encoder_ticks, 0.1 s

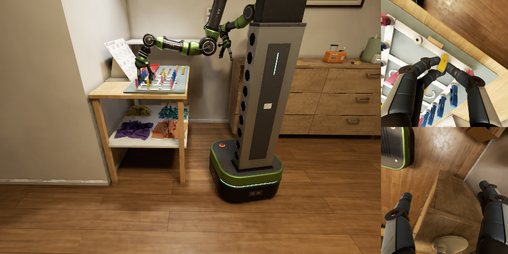R joints -23 55 20 -1 -115 4, 617 0 868, 2 -6 -100, 94 35 0, 126, tips 0 -75 146, 12 74 147, -12 74 147. L joints 84 7 94 -13 -71 -158, 111 686 832, 1 -13 -99, -27 95 -13, 0, tips 0 8 145, 12 -16 147, -12 -4 145. Torso joints 657. Base. Camera -1177 629 1188, 87 -15 -48, -17 -99 0
1782,2673,2281,2036,734,2097,126,0,-75,146,12,74,147,-12,74,147,3003,2132,3118,1899,1235,253,0,0,8,145,12,-16,147,-12,-4,145,657,0,0,2048

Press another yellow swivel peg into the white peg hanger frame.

1782,2671,2286,2036,731,2096,126,0,-75,146,12,74,147,-12,74,147,3005,2131,3125,1901,1228,251,6,0,11,145,12,-18,147,-12,-7,145,657,0,0,2048
